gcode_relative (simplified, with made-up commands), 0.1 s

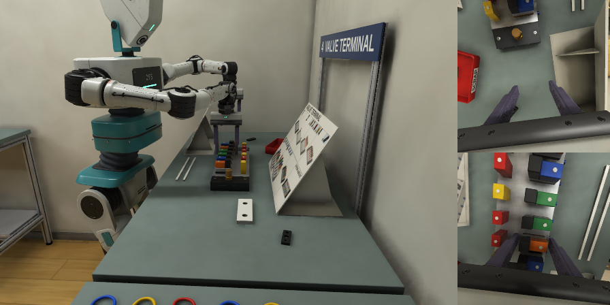R 410 129 57, 0 0 -100, -98 -19 0, 71. L 365 361 126, 0 0 -100, -98 -19 0, 72. Base. Camera 731 -1028 454, -25 92 -32, 97 26 -1

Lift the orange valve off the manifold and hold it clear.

T1 G91 G1 X0.1 Y0.0 Z-0.3 A0.0 B0.0 C0.0 S45.4
